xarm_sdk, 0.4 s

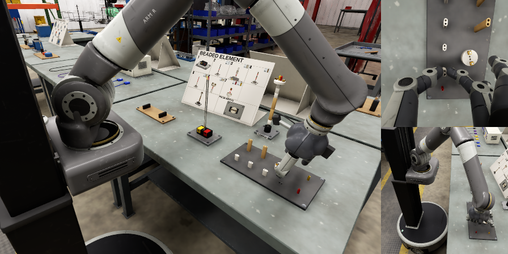R 506 -319 65, 4 26 -96, 99 9 7, 4, tips 0 -14 175, 30 95 176, 0 13 178, -30 95 176. Camera -52 -535 504, 56 66 -50, 77 -64 2
arm.set_servo_cartesian([505.6, -318.5, 65.3, 175.8, -14.9, 96.5])
arm.set_gripper_position(22)
arm.move_thumb(0.0, -14.1, 175.4)
arm.move_index(30.3, 94.7, 175.8)
arm.move_middle(0.0, 13.1, 178.0)
arm.move_ring(-30.3, 94.9, 176.1)

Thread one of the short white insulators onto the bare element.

arm.set_servo_cartesian([506.9, -288.1, 122.9, 175.9, -15.0, 96.5])
arm.set_gripper_position(0)
arm.move_thumb(0.0, -8.0, 173.2)
arm.move_index(30.3, 94.8, 175.7)
arm.move_middle(0.0, 4.3, 174.0)
arm.move_ring(-30.3, 94.5, 176.3)
